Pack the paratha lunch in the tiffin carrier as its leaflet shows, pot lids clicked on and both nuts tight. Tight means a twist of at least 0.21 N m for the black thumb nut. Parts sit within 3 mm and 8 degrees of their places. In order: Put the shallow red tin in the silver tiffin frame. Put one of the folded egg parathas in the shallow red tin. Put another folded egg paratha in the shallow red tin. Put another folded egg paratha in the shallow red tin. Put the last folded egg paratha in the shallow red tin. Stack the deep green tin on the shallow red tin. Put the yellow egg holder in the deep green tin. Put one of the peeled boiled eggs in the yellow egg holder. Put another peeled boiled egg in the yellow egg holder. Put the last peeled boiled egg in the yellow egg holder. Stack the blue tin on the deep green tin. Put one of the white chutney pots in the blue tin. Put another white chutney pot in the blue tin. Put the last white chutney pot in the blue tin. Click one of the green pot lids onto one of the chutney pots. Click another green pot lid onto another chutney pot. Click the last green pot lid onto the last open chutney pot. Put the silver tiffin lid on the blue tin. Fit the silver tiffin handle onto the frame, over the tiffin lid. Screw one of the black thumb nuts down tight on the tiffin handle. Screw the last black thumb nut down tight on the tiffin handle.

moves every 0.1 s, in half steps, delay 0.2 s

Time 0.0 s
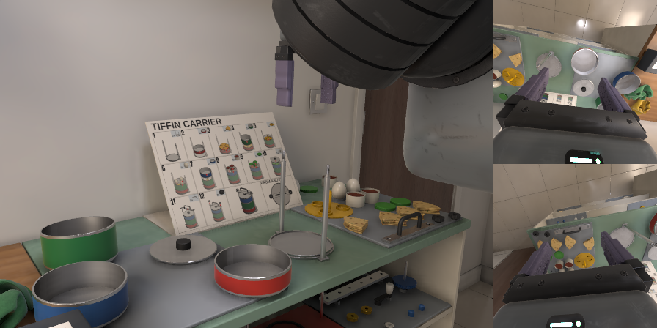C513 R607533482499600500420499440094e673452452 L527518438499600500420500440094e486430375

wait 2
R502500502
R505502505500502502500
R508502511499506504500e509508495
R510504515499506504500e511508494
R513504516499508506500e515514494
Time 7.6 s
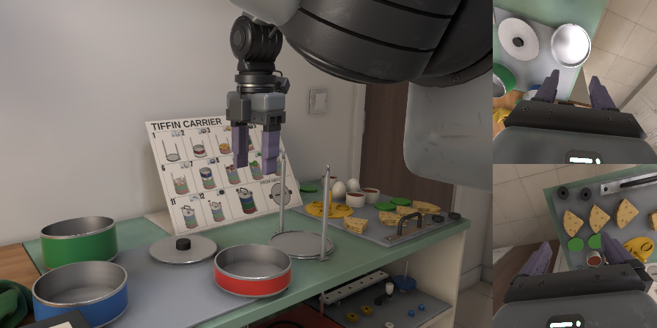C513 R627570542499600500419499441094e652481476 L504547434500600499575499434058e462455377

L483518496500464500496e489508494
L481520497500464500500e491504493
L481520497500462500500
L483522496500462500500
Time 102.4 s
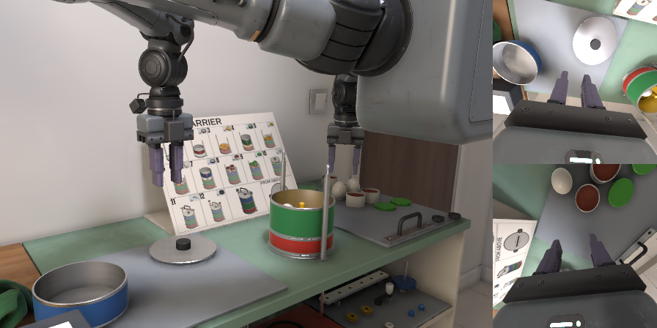C513 R569575546501600504598500482053e633471555 L462558453501600500581499559028e446471385

R512542567506470499500e517538504
R514558553506478501500e515548504
R511562533504486501500e509546505
R505558519502494502500 Le500498500
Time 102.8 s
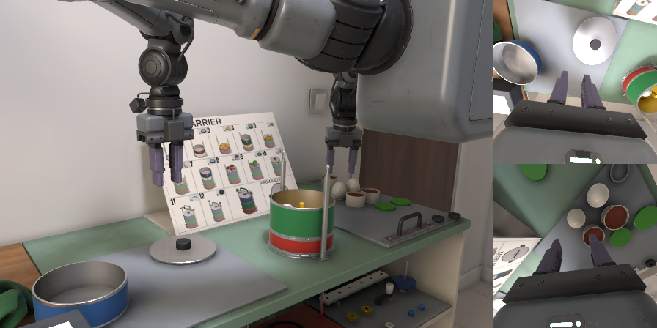C513 R572583563500600509600499507053e637480556 L462558453501600500581499559028e446471385

R500552512
R499542506
R498526502
R500520502e490504501
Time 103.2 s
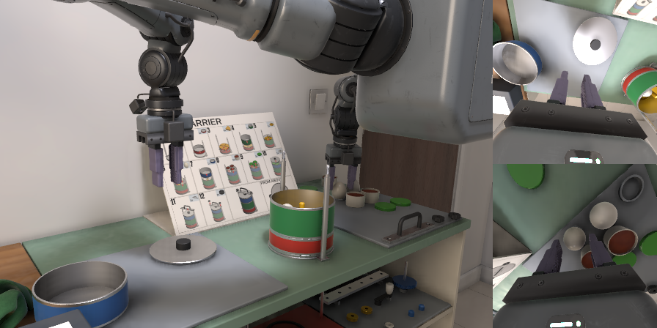C513 R573595567499600510599500511053e636487557 L462558453501600500581499559028e446471385

hold
R498502500
hold
R500500500500500500497
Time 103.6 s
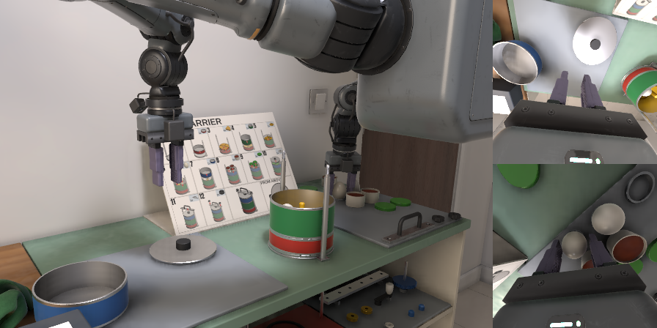C513 R573599567499599510599500511053e635487557 L462558453501600500581499559028e446470385

hold
hold
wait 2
R500500500500500500497
hold
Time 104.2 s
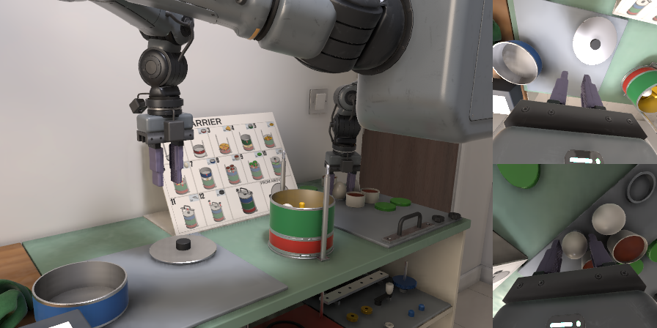C513 R573599567499599510599500511050e635487557 L462558453501600500581499559028e446470385

R500500500500500500497
hold
R500500500500500500497
hold
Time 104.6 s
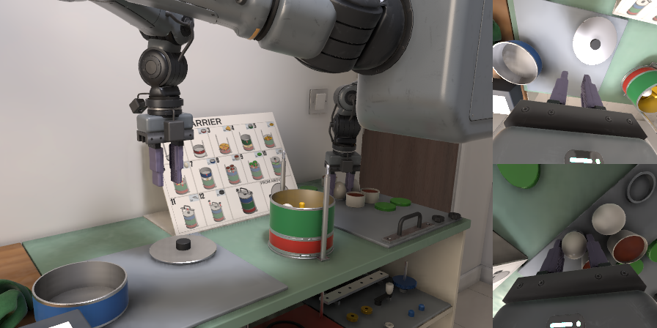C513 R573599567499599510599500511043e635487557 L462558453501600500581499559028e446470385

R500500500500500500497
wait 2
R500488498
R500474498
R500462500
R500454498
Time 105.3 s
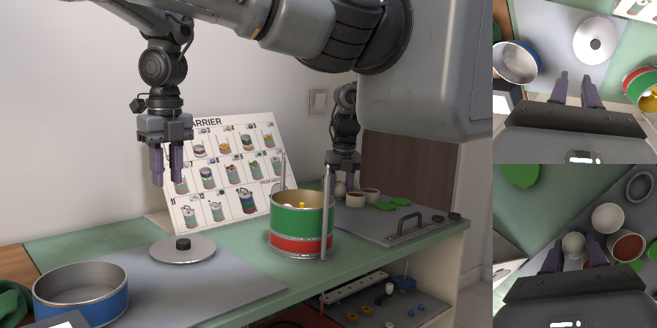C513 R573596567499599510599500511043e636486557 L462558453501600500581499559028e446470385

R497444496
R496440488
R490446463500502500500
R485456440500504500500
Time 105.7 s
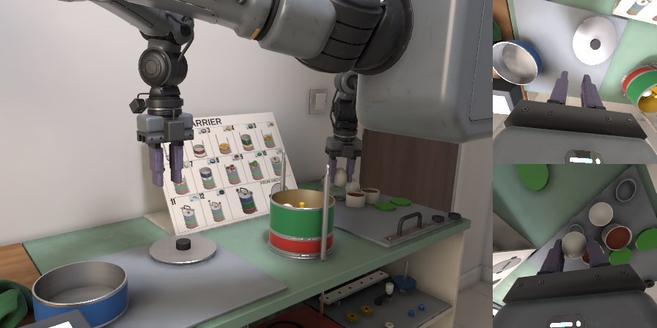C513 R572584566499599510599500511043e639481556 L462558453501600500581499559028e446470385

R481470424500506498500e472478500
R476478419500506498500
R476482417500506500500
R477484414498506500500
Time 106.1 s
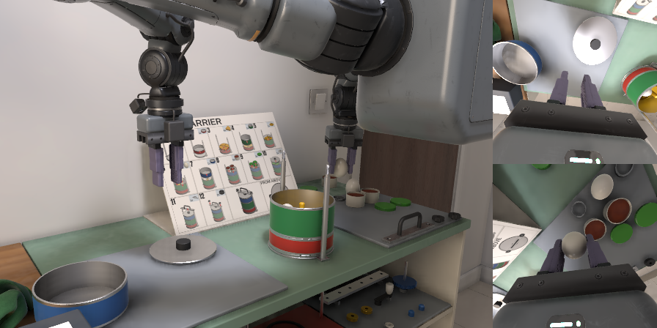C513 R568577550500599511600500507043e634476556 L462558453501600500581499559028e446471385

R480486416498506498500
R478486418500506500500e432474494
R478484418500504500500e428460488
R480482416500504500500e427470484
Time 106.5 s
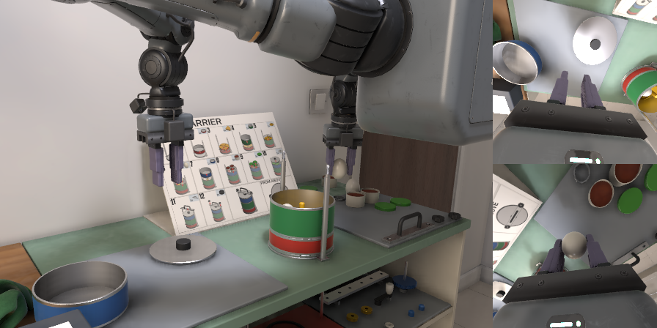C513 R563573531500599511600500502043e621473556 L462558453501600500581499559028e446471385

R478482416498506500500e424478481
R470484420498506500500e415462470
R457486426500504500500e406466463
R446492433500504498500e410486463
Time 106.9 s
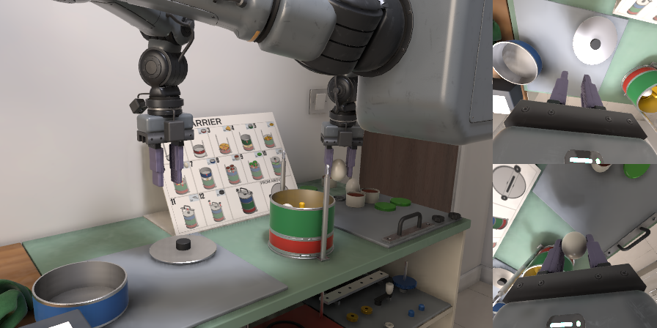C513 R558569513500599510600500498043e603465551 L463558453501600500581499559028e446470385

R437494445e422498463
R435498459e435504467
R441500468e447504471
R450502475e458504474
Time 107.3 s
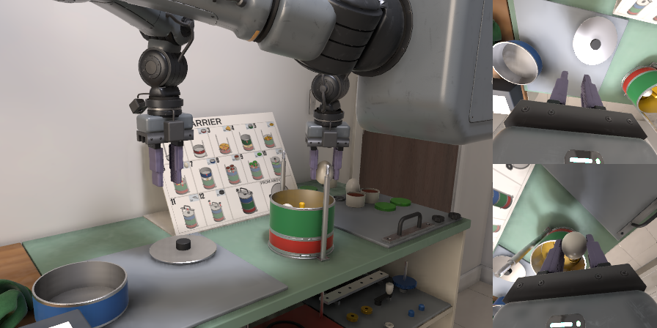C513 R545568500501599510600499496043e585464543 L462558453501600500581499559028e446471385

R457500482e467504479
R466500487e475504483
R478506491e482506490
R491510495e491508495
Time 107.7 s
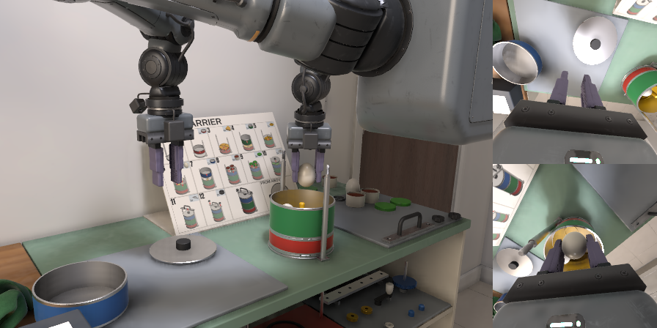C513 R535568496501599510600499496043e577465537 L462558453501600500581499559028e446471385

R496508499500500502500e496504499
hold
R500498500
hold
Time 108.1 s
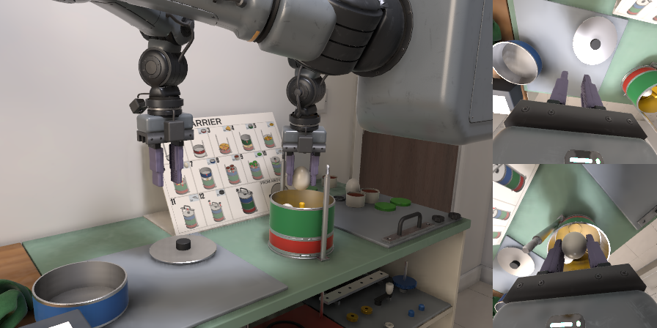C513 R534570495500599510600500496043e576466537 L462558453501600500581499559028e446470385

R500500500
R500506500
R502514500
R502520500
R502524500
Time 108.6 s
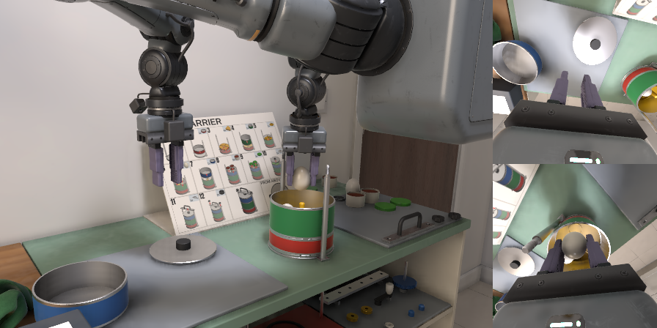C513 R534571495500599510600500496043e575467537 L462558453501600500581499559028e446470385

R500528500
R500532502
R500534500
R500534498
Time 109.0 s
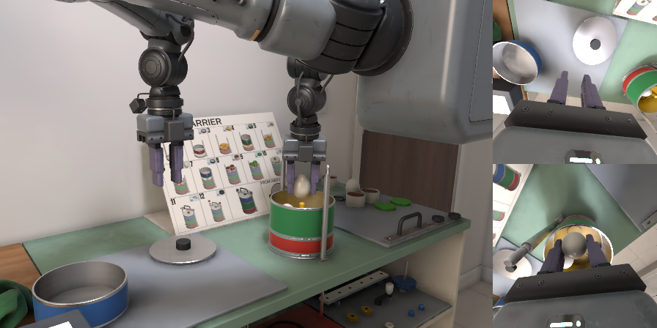C513 R534577495500599510600500496043e574471537 L462558453501600500581499559028e446470385

R500532498
R500528500
R502522502
R500518502
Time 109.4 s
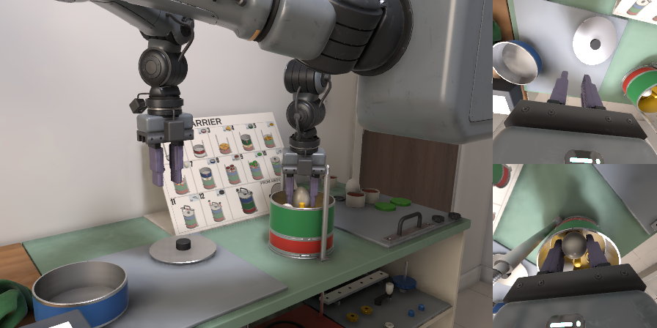C513 R534584495500599510600500496043e572477537 L462558453501600500581499559028e446470385

R498512502
R498508500500500500507
R500504500
hold
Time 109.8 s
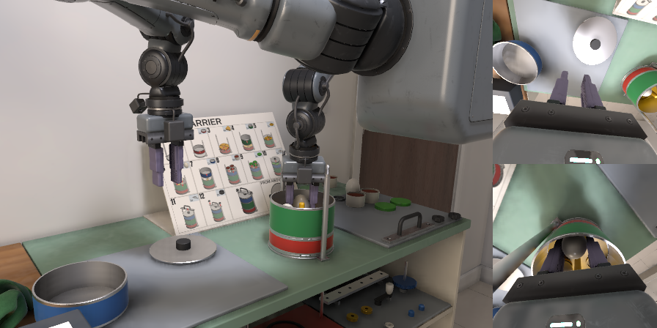C513 R534588495500599510600500496043e572479537 L462558453501600500581499559028e446470385

hold
hold
hold
hold
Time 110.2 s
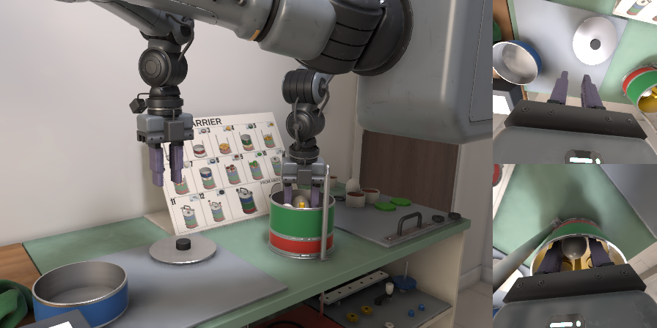C513 R534588495500599510600500497050e572479537 L462558453501600500581499559028e446470385

hold
R500488500
R500474500
R500462498e506468499
R500450498e508460499
R502440500e514456502
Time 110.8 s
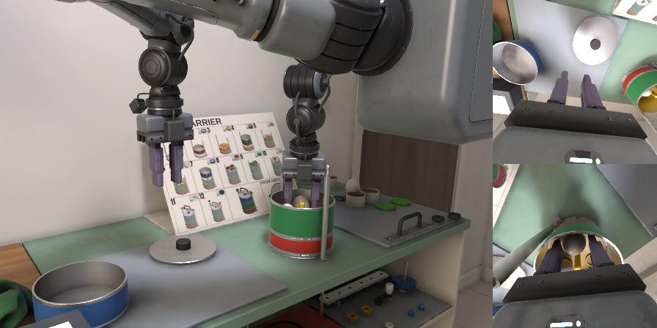C513 R534583495500599510600500496050e572475537 L462558453501600500581499559028e446471385

R511436504498498500504
R539450515496492499500
R567470529496488499500
R582488536494486499500
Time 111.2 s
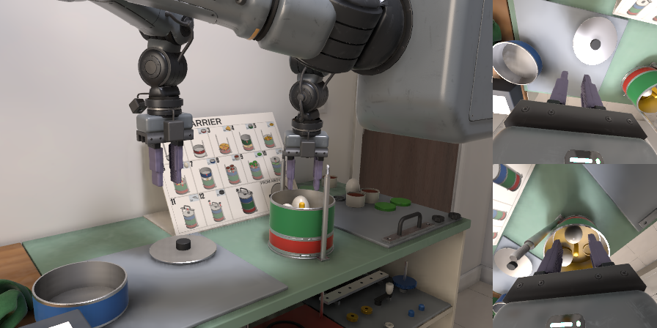C513 R538570496500600509600500499050e579466540 L462558453501600500581499559028e446470385

R583496542492484499500
R579502553492482499500e609498543
R572506564494482499500e614500536
R560508576493480497500e611506526
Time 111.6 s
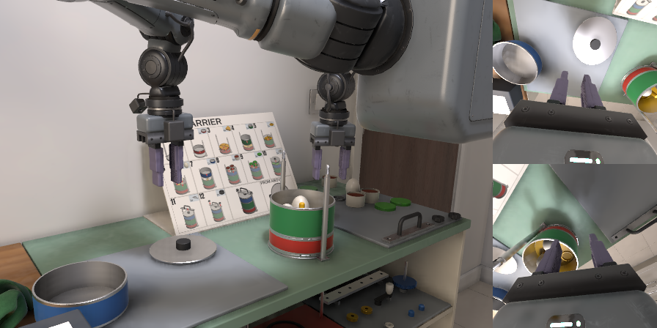C513 R556569506499600503599500512054e602465550 L462558453501600500581499559028e446470385

R544510582492478497503e604510517
R535510588493476497500
R533508590493476497500
R535510588493476497500
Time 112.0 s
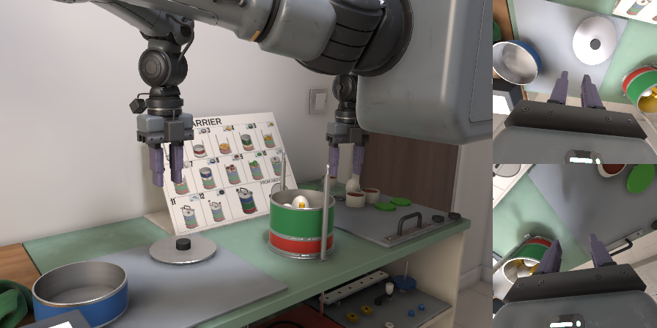C513 R567571524501600498596500528054e625467555 L463558453501600500581499559028e446471385

R537514588493476497497
R535514590495478497500e540504498
R536512592495478497500e532508497
R536512592495476497508
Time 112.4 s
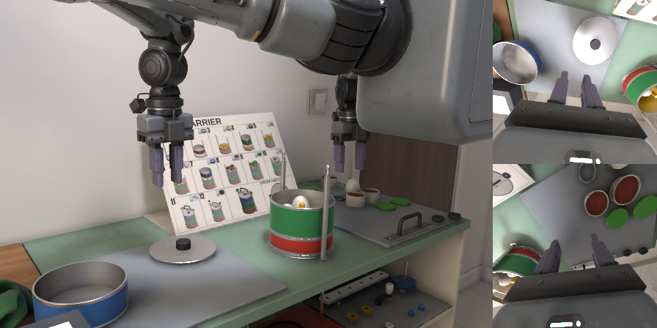C513 R575573544504600493590500544057e637469555 L463558453501600500581499559028e446471385

R535514590495476497500
R525520587495478497500e497524507
R518532582495482497500
R511544571497486496500
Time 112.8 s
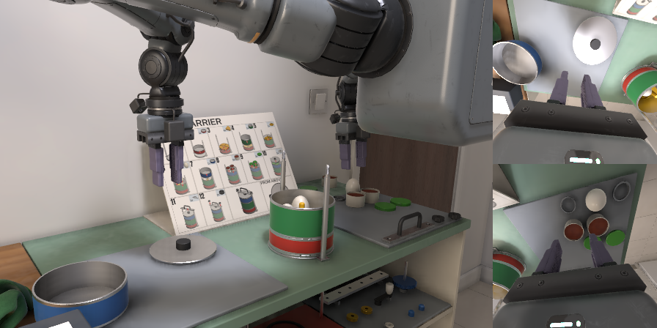C513 R582577564508599490580500560055e640473555 L463558453501600500581499559028e446471385

R505552560500490498500e465536509
R502556542500494500500e475546508
R502556524500496500500e481540505
R503550508e486530502
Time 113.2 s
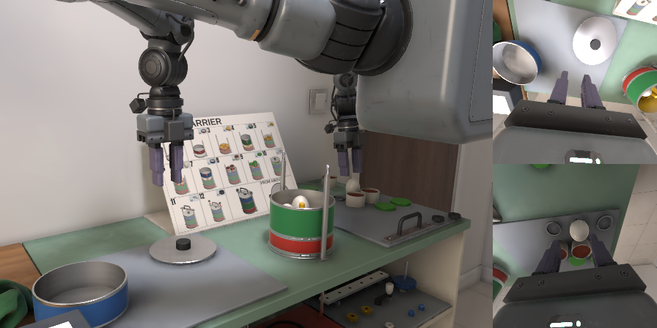C513 R584588578510599488575500566055e633480557 L462558453501600500581499559028e446470385

R504540497e498530500
R503530495e506528501
R502522498e504522499
R502510500
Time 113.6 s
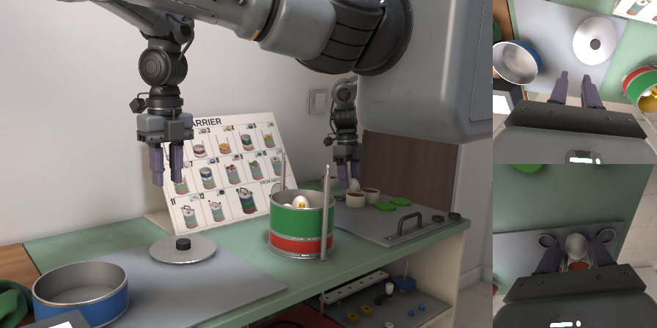C513 R584597578511599488575500567055e632487557 L462558453501600500581499559028e446470385

R500502500
hold
R500500500500500500497
hold
R500500500
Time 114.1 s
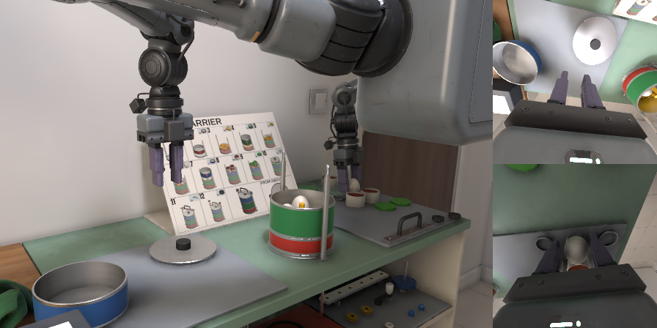C513 R584598578511599488575500567055e632488557 L462558453501600500581499559028e446471385

hold
R500500500500500500497
hold
R500500500500500500497
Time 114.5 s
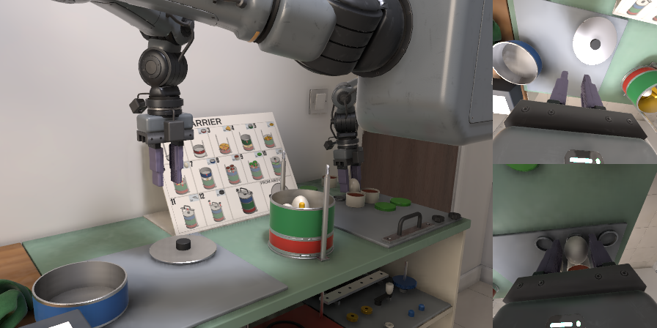C513 R584598578511599488575500567049e632488557 L462558453501600500581499559028e446471385

hold
R500500500500500500497
hold
R500500500500500500497
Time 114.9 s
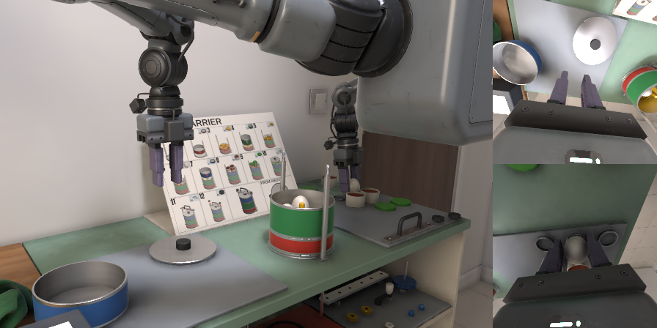C513 R584598578511599488575500567043e632488557 L462558453501600500581499559028e446471385

hold
hold
R500500500500500500497
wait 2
R500488500
R500476500
R500466500
R500458498
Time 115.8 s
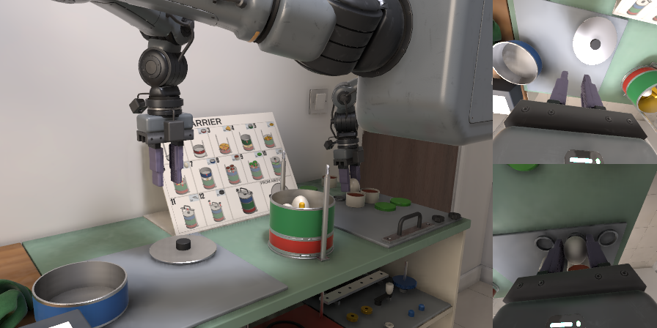C513 R585597578511599488575500567042e633487557 L462558453501600500581499559028e446471385

R501448494
R498442488
R493446469500494500500
R488456447500490498500
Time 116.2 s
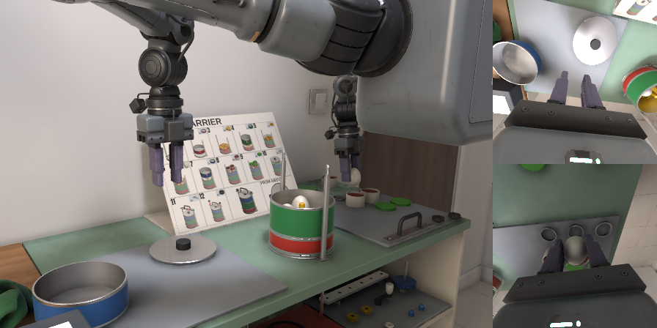C513 R585586577510599489575500566042e636482557 L462558453501600500581499559028e446471385

R482470430500490498500
R476480421500488500500
R480486418498488500500e490478499
R482488418498488500500e482470499
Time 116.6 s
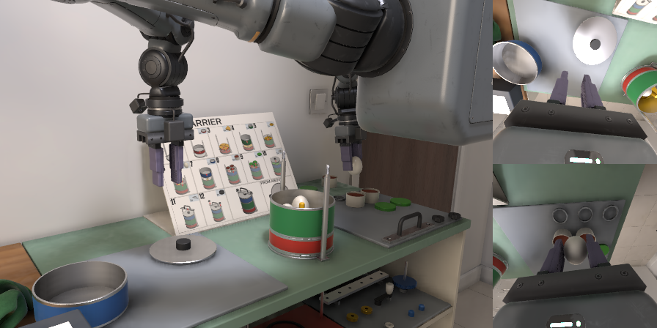C513 R581578565512599490570499572042e638479556 L462558453501600500581499559028e446471385

R480488420500488500500e478478499
R480488420500488500500
R480488420498486500500
R482490420498486500500
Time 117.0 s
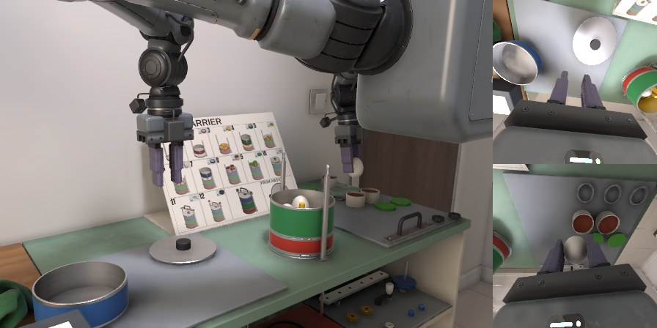C513 R577575546512599491563499578042e634474556 L462558453501600500581499559028e446470385

R482488416500488500500
R481486414500488500500e447476496
R482486416498488500500e440464491
R484486417498488498500e440474489
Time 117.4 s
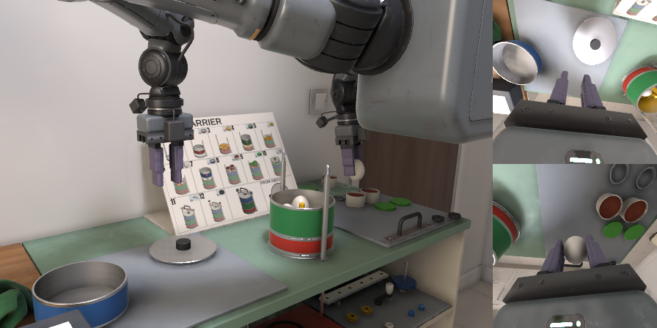C513 R573572528513599493554499584042e624471556 L462558453501600500581499559028e446470385

R483488416500488498500e433488488
R477488414500488500500e427494486
R468490420498488500500e420494481
R461492425498490500500
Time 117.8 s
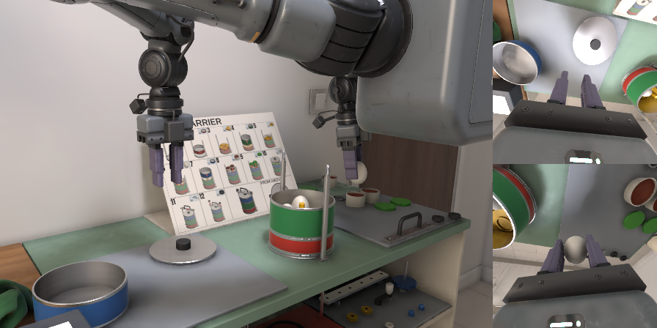C513 R569570509514599494546499589042e609467553 L463558453501600500581499559028e446471385

R451494430500494500500
R444496437500496500500
R440498448
R441502458
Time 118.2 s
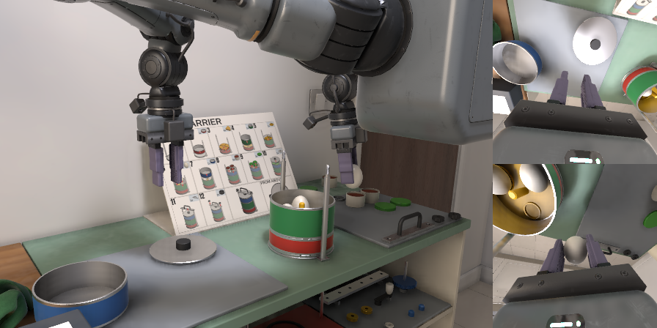C513 R559568493515599495540499592042e590467546 L462558453501600500581499559028e446471385

R446502465
R453502472
R463500479
R471502484e477496481
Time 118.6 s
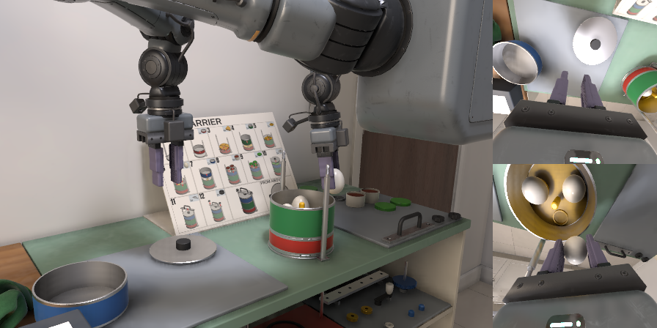C513 R547568484515599495540499592042e578469539 L462558453501600500581499559028e446471385

R482506490
R491508495
R498506498
hold
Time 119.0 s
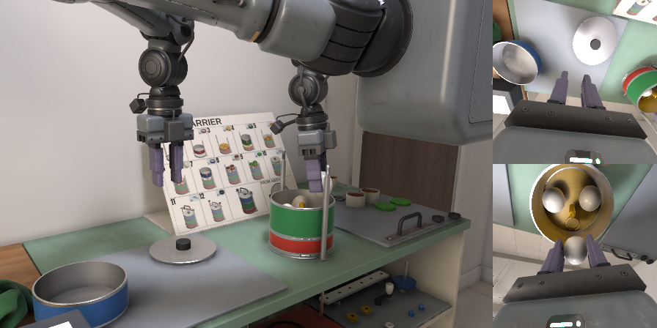C513 R541569481515599495540499592042e574469536 L462558453501600500581499559028e446471385

R500500500
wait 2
R500506498
R498514498
R498520500
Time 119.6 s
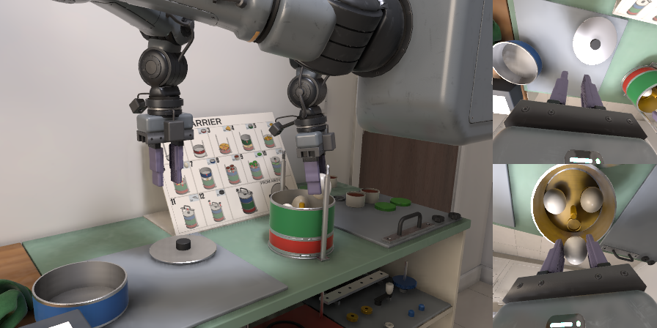C513 R541570480515599494540499592042e573470536 L462558453501600500581499559028e446471385

R498524500
R498530500
R498534500
R500534502
